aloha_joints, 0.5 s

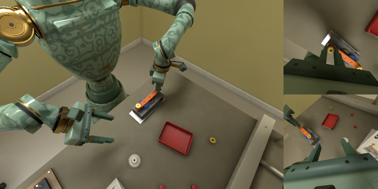R joints 42 67 -33 124 -119 65 -23, 495 -225 178, 48 56 -67, 77 -64 1, 66. L joints 94 26 -93 102 -129 103 69, 469 78 96, 1 0 -100, 41 -91 0, 21. Torso joints 286. Base. Camera 677 -265 588, -39 42 -82, 73 68 0
[1.632, 0.448, -1.630, 1.777, -2.254, 1.795, 1.198, 0.19, 0.739, 1.163, -0.568, 2.167, -2.072, 1.127, -0.407, 0.60, 0.286, 0.000, 0.000, 0.000]

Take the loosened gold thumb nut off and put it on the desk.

[1.502, 0.449, -1.461, 1.775, -2.436, 1.982, 2.244, 0.14, 0.740, 1.161, -0.569, 2.167, -2.075, 1.128, -0.405, 0.60, 0.286, 0.000, 0.000, 0.000]
